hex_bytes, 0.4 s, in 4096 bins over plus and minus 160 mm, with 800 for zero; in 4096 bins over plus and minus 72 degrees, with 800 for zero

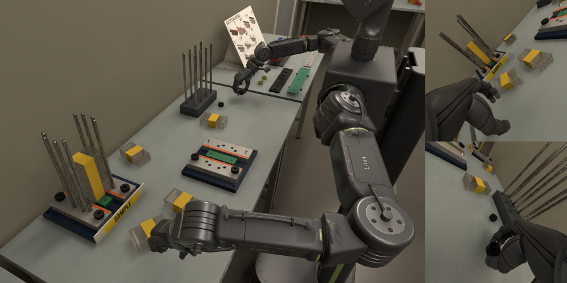R 141 648 1235, 0 100 0, -95 0 -31, 20, tips 13 22 104, 21 55 105, 5 55 105, -8 34 50, -18 33 45. L -87 588 368, 0 100 0, 81 0 -59, 43, tips 13 -11 104, 20 -67 105, 5 -67 105, -8 -34 55, -18 -32 50. Base. Camera 691, 0 61 79, 100 -1 0

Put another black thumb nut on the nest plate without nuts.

AD294266D7FF7FB6A5ED780080080080080080080080080080180B7EC7FC80D7EC800800800800800800787800800800800800800800800800800800800800800800800800800
